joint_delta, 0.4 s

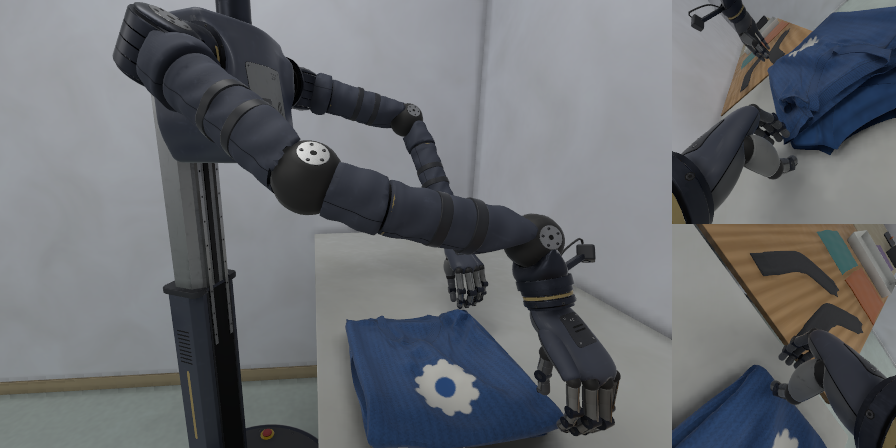R joints 54 10 -59 40 26 -68 76, 670 -185 99, -16 16 -97, 70 -68 -23, 35, tips 15 22 124, 21 72 125, 4 71 125, -13 72 121, -27 74 109. L joints 75 34 -136 76 39 14 39, 521 160 70, 7 -12 -99, -45 88 -14, 32, tips 15 -23 125, 21 -70 125, 4 -70 125, -13 -70 121, -28 -73 109. Torso joints 907. Base. Camera 541 -675 447, -36 90 -23, 93 37 -2

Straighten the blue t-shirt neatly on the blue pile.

R467593479687509494431501t500500500i500500500m500501500r500501500l500499500 L534517488540497489509501t500501500i500500500m500499500r500500500l500500500 B500500500
